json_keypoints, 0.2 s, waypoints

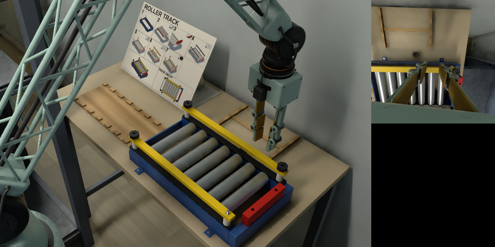R 747 -195 159, 0 -1 -100, -11 -99 1, 44. Camera -42 -694 990, 52 55 -65, 73 -68 0
{"arm": {"points": [747.3, -193.9, 278.7, 750.8, -163.3, 158.4, 743.6, -226.4, 158.9]}}

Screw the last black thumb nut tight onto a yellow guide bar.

{"arm": {"points": [761.0, -145.4, 260.7, 761.4, -113.2, 140.8, 760.3, -176.7, 140.5]}}
